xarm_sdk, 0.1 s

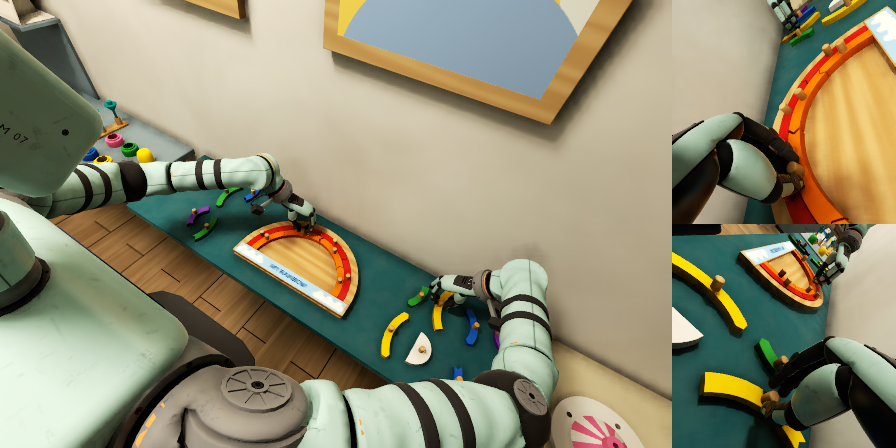R 531 -373 32, 0 0 -100, 9 100 0, 13, tips 13 26 105, 20 52 106, 5 53 105. L 517 26 34, -5 -5 -100, -52 86 -2, 5, tips 12 -30 104, 20 -52 106, 5 -44 105. Base. Camera 70 -300 707, 58 29 -76, 53 -85 8
right.set_servo_cartesian([531.2, -372.7, 31.5, 179.9, 0.0, 175.0])
right.set_gripper_position(138)
right.move_thumb(12.7, 26.4, 104.7)
right.move_index(20.1, 51.6, 105.9)
right.move_middle(5.5, 52.6, 105.3)
left.set_servo_cartesian([517.3, 25.6, 33.8, -178.7, -3.9, -149.0])
left.set_gripper_position(55)
left.move_thumb(12.4, -30.2, 104.2)
left.move_index(20.2, -52.0, 105.6)
left.move_middle(4.8, -44.1, 104.8)
base.move(0.0, 0.0, 0.0)

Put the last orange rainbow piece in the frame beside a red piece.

right.set_servo_cartesian([530.4, -373.0, 27.5, 180.0, 0.0, 175.0])
right.set_gripper_position(33)
right.move_thumb(12.7, 31.4, 104.7)
right.move_index(20.1, 44.6, 105.9)
right.move_middle(5.5, 47.6, 105.3)
left.set_servo_cartesian([517.0, 25.6, 34.0, -178.7, -3.9, -149.1])
left.set_gripper_position(116)
left.move_thumb(12.4, -27.2, 104.2)
left.move_index(20.2, -55.0, 105.6)
left.move_middle(4.8, -47.3, 105.0)
base.move(0.0, 0.2, 0.0)
